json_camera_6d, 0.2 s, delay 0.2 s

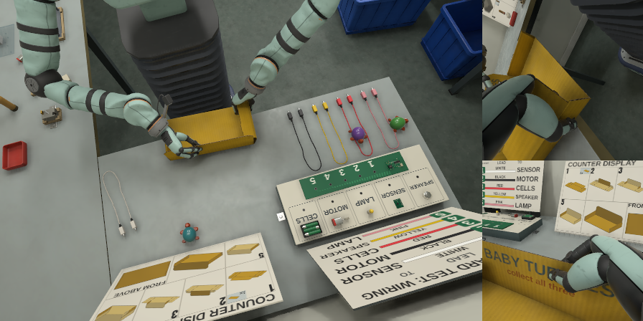R -132 -38 848, 75 14 65, 19 89 -42, 0, tips 18 36 103, 18 44 106, 4 42 105. L 14 -162 947, 21 54 82, 97 -24 -9, 0, tips 12 -26 103, 17 -35 101, 4 -35 99. Base. Camera 853, -6 -33 -94
{"right": {"position": [-0.132, -0.038, 0.848], "rotation": [0.633, -0.436, -0.640, 0.190, 0.888, -0.418], "gripper": 0.000, "thumb": [0.018, 0.036, 0.103], "index": [0.018, 0.044, 0.106], "middle": [0.004, 0.042, 0.105]}, "left": {"position": [0.014, -0.162, 0.947], "rotation": [-0.150, -0.808, 0.570, 0.966, -0.243, -0.090], "gripper": 0.000, "thumb": [0.012, -0.026, 0.103], "index": [0.017, -0.035, 0.101], "middle": [0.004, -0.035, 0.099]}, "base": [0.000, 0.000, 0.000]}

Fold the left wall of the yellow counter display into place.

{"right": {"position": [-0.131, -0.036, 0.857], "rotation": [0.641, -0.428, -0.638, 0.191, 0.893, -0.407], "gripper": 0.000, "thumb": [0.020, 0.071, 0.079], "index": [0.015, 0.015, 0.088], "middle": [0.004, 0.028, 0.097]}, "left": {"position": [0.011, -0.160, 0.949], "rotation": [-0.101, -0.828, 0.552, 0.907, -0.304, -0.290], "gripper": 0.000, "thumb": [0.014, -0.060, 0.085], "index": [0.016, -0.023, 0.094], "middle": [0.004, -0.030, 0.095]}, "base": [0.000, 0.000, 0.000]}
